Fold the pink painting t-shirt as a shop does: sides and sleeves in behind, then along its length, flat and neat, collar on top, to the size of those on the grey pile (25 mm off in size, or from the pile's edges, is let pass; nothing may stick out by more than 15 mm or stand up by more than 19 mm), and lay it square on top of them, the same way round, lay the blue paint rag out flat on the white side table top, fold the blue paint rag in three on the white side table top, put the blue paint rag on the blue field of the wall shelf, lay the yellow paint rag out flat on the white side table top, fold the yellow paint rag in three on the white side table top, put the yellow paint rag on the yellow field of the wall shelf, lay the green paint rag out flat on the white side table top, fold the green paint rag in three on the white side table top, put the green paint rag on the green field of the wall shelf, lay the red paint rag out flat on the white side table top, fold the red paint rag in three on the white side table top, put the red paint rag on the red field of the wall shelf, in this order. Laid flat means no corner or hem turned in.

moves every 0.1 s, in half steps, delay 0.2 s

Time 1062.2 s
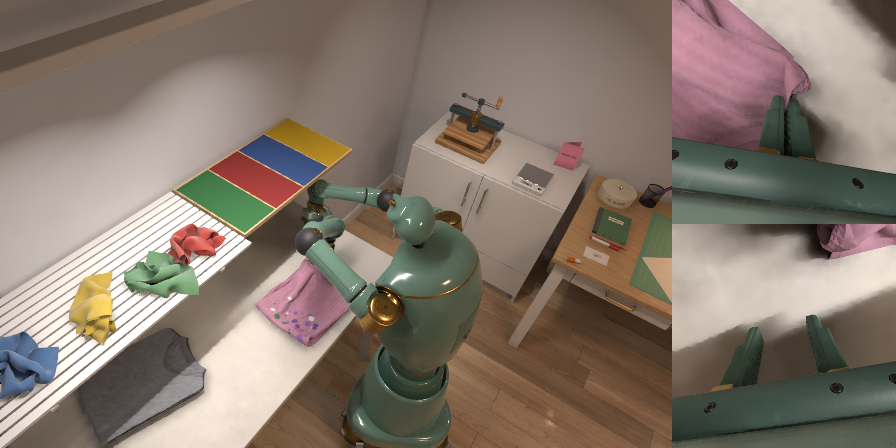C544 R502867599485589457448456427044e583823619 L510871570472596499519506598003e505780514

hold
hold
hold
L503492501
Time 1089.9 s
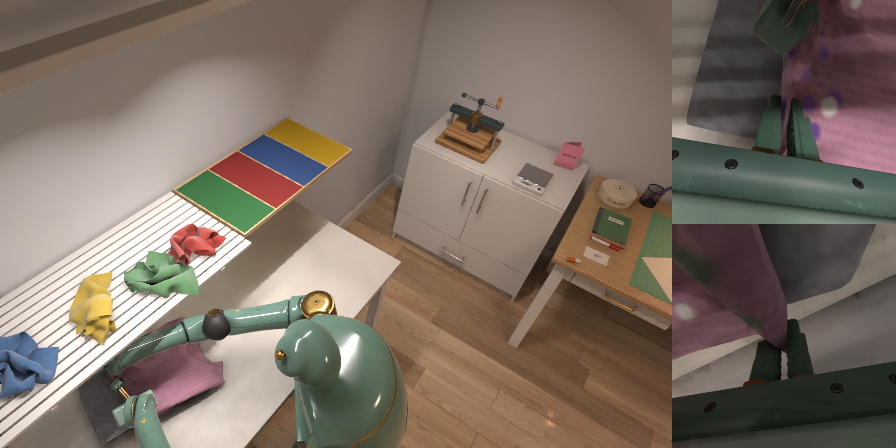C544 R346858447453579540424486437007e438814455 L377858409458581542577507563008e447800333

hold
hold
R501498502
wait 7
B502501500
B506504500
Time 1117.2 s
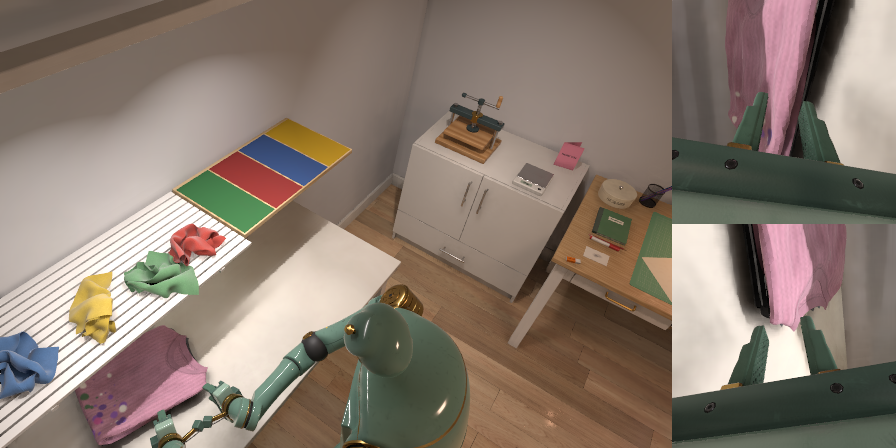C544 R435854424435556552459417538033e515830451 L406852399458554573526584453032e467783312

R552484562472504501500 L544476506
R550488561472504501500 L543476504502498499504
R544494560477504500500e544524560 L540480508501492494500
R537498555481504500505 L538488512502484487500
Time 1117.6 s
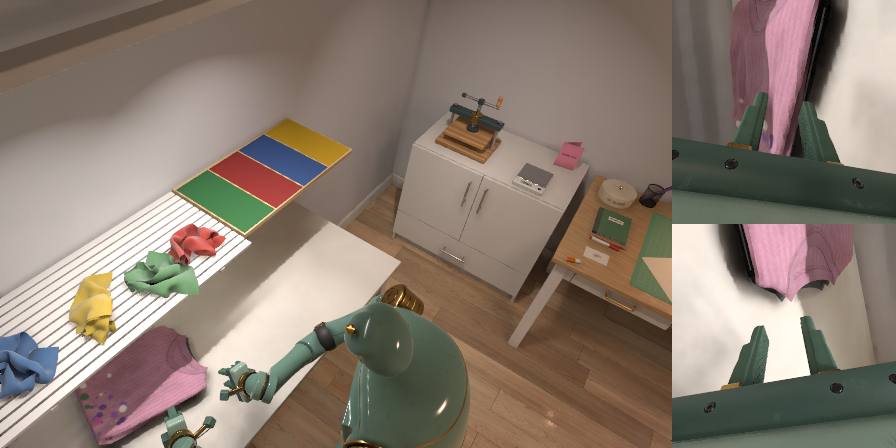C544 R445852434436564542460425553033e522836463 L414848400458554573526584453032e470785306

R529502550484504501500 L536494516501478483500
R526504545486502500503 L532496518500474481500
R523504545486502500500 L532498518502474480500
R523504545486502500500e531498546 L535498518502474480500
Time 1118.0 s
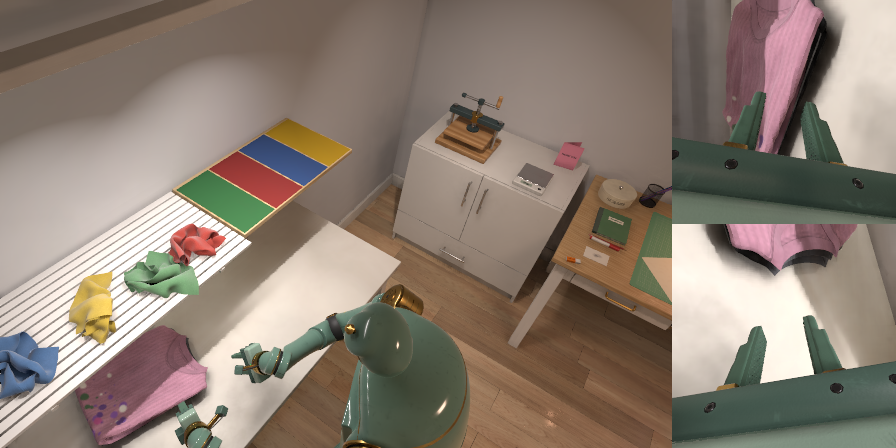C544 R452852446436569534462433564037e532841475 L421846402454558567540581458036e472790302

R524504542486502500500 L536498520502474480500
R525504541486502500500 L536498520502474480500
R526504542486502500500 L535498518500474481500
R526504545486502500503 L535498518500474481500
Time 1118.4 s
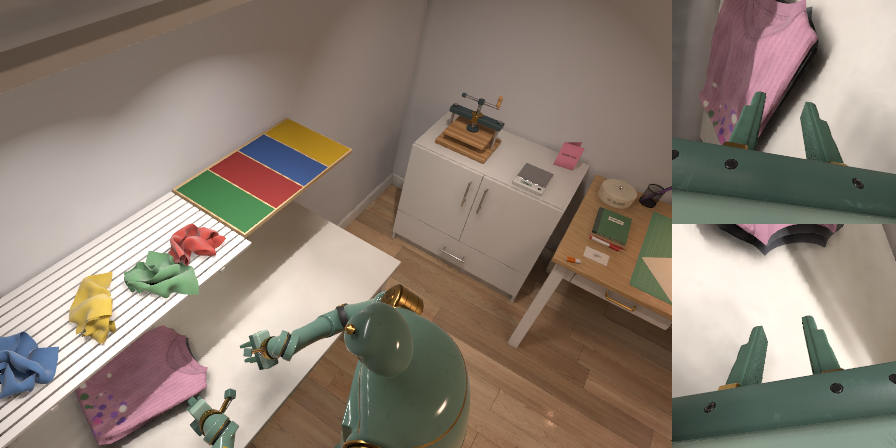C544 R458853456437573526463442573036e541841487 L430845407450565557562573471036e471795306

R525504543486502500500 L535498518500474481500
R522502543486502500500 L538498519502472480504
R522504543486502500500e542478552 L535498518502472480500
R525504543484502501500 L535498518500474481500
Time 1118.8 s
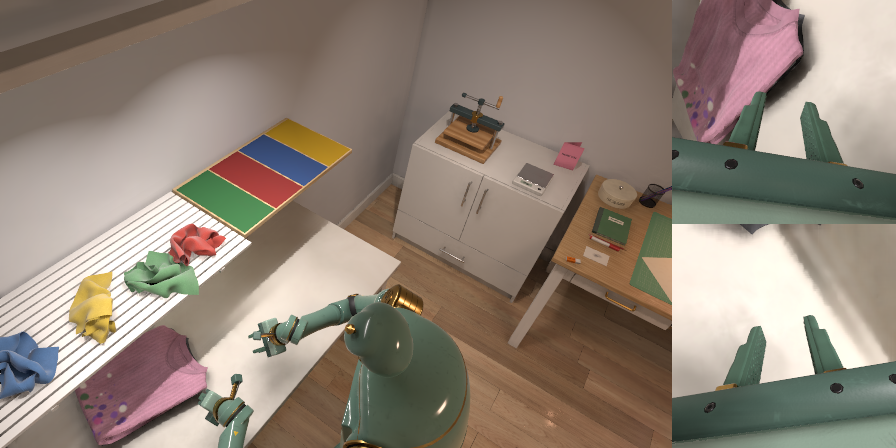C544 R463854466437576518464451579039e550839497 L438845411450572547577563486040e469796313

R526504545484502501500 L536498520500474481500
R524502542486500500503 L536498520502474480500
R522502543486500500500 L537498517502474480500
R521502546486502500504 L537498517500474481500
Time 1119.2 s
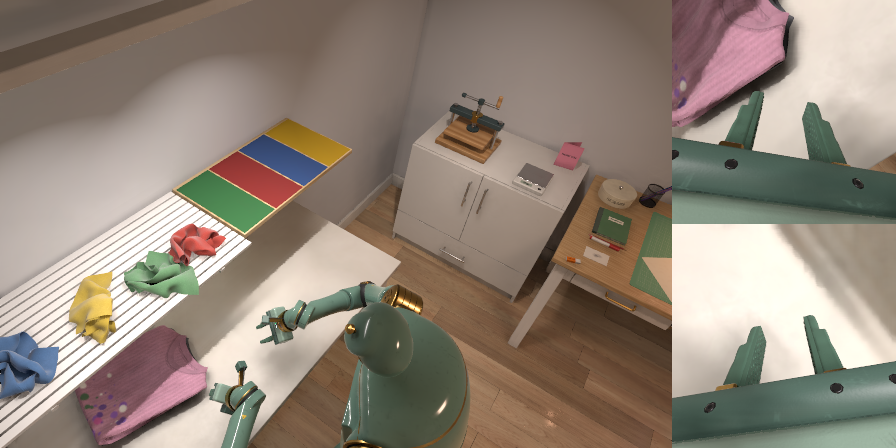C544 R468855474437577511465459584039e558834506 L445845414452578539585552500040e467797320

R523502545487502501500 L538498519500474481500
R525502543485502502500 L538498519501474478500
R525502541484502501500 L537498517501474478500
R524502542486502500500 L539498518502474480504
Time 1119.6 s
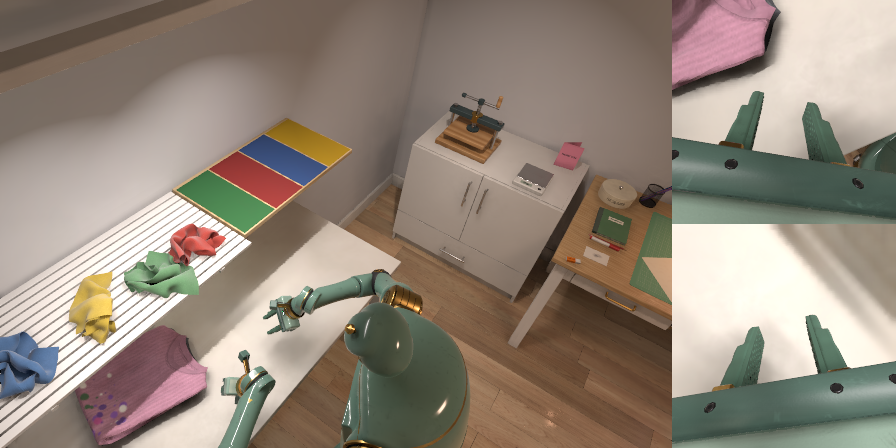C544 R473855484437578503466469589043e569827514 L453845418457585531590539518040e465796329

R521504541486500500505 L540498520500474481500
R522504543486500500503 L540498520500472481500
R526504545484502501500 L539496521502472480500
R527504544484502501500 L539496521502474480500
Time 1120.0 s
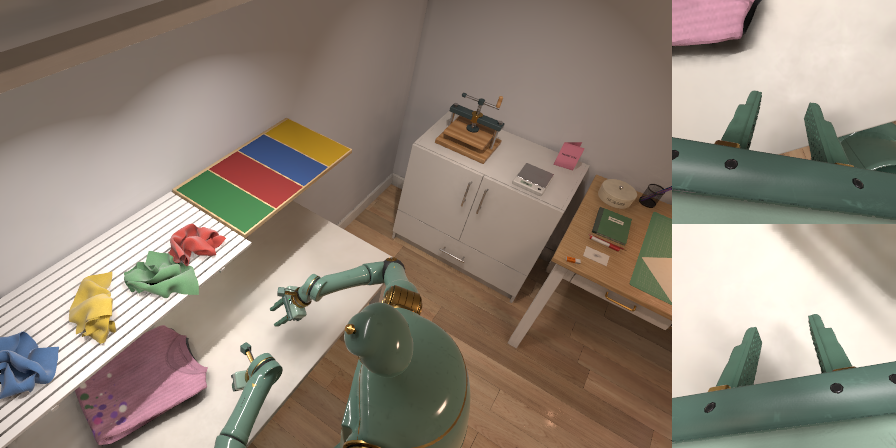C544 R478856494437577494467480592046e581816522 L462844423466591522589523540044e464794341

R525502543486502500500 L539496521501474478500
R523502545486502500503 L537496522502474480500
R521500546486502500500e523444514 L536496520502474480500
R521500541487502501500 L537496517500476481500
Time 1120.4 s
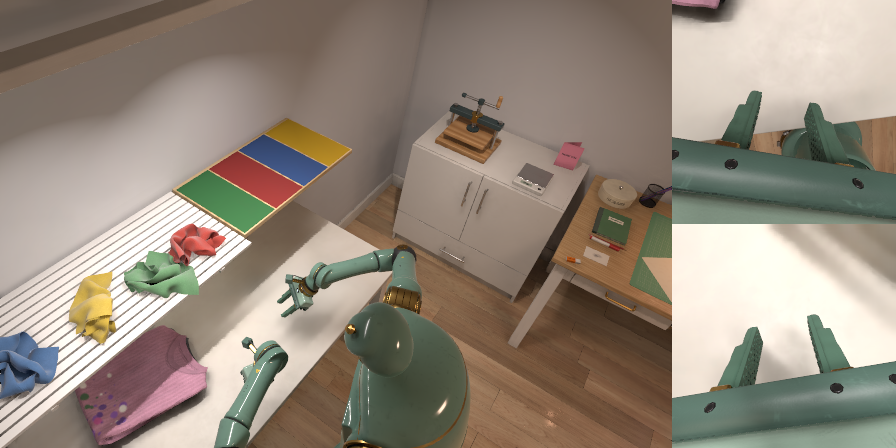C544 R483857503437576487468490594046e587806525 L469844427475595518582511555044e465792347

R518498533488500500500 L531496516500480486500
R513498525493500500500 L522498512501486490500
hold
R502498503 L503498501501498497500
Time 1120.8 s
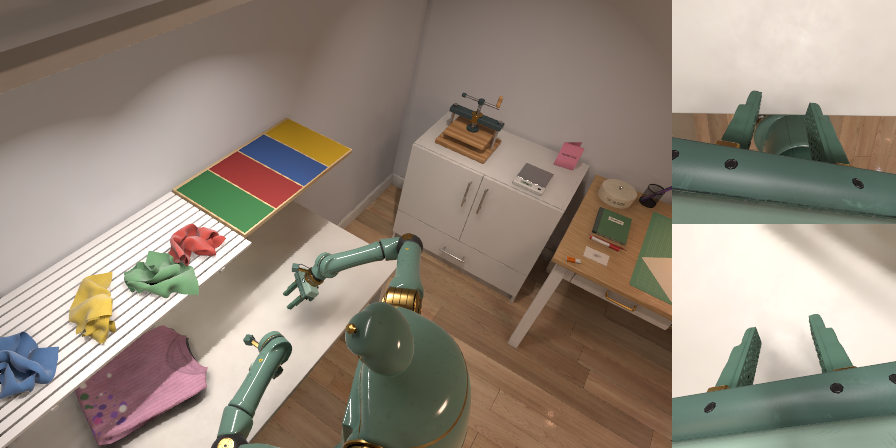C544 R487857511437575480469499595049e590795528 L476843431484598515573502569044e465789353

hold
L502500499
hold
hold
hold
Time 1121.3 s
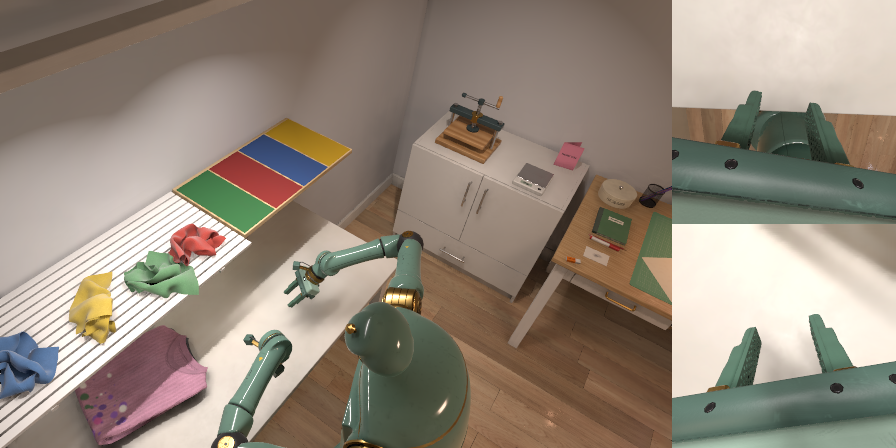C544 R488857512437575480469500595049e591792529 L477843432485598515572500570044e466789354

R502498499498500501500e498494504 Le496502500
L500498500
R499500498500500500500e493488504
Re492482505 Le497502499
R501498502
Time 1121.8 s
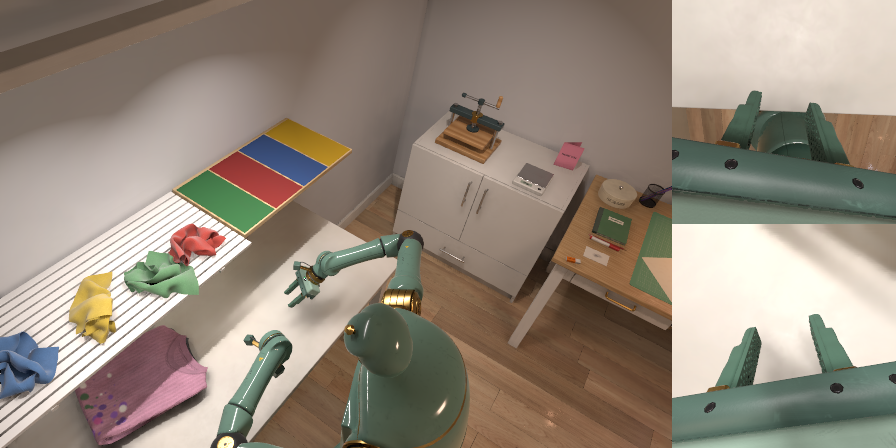C544 R488857512436574479469500595049e590791529 L477843432486598515572500570044e465790354

R500498500e495490503 Le494504501
Re506514499
Re513536494 Le494504501
Re513538494 Le494504501
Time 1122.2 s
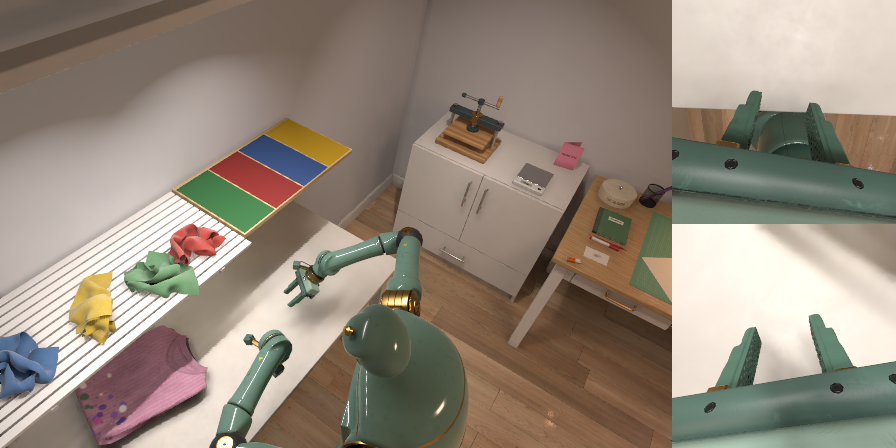C544 R487857512436574479469500595049e589788530 L477843432485598515572500570044e464790354

Re511536495
Re508532495
Re508530495 Le496502500
Re507528496 Le494502501
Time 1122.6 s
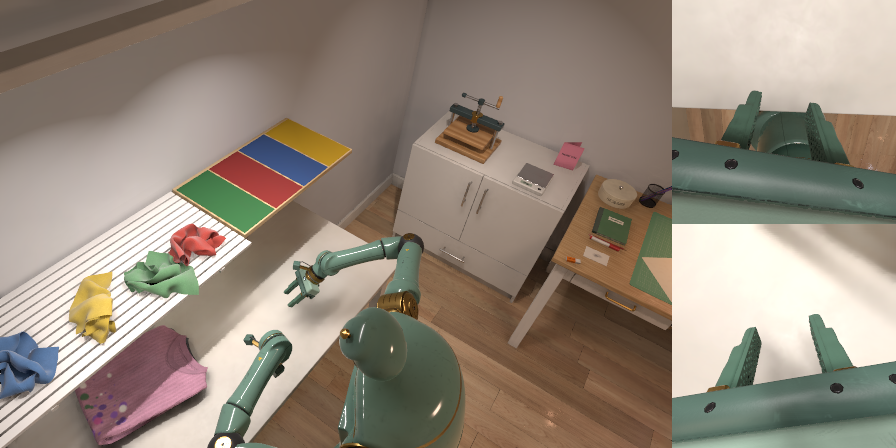C544 R488857512436574479469500595049e592798529 L477843432486598515572500570044e463791355

Re507528496 Le492506503
Re505528497 Le492504503
Re505526497
Re502526496 Le494504501
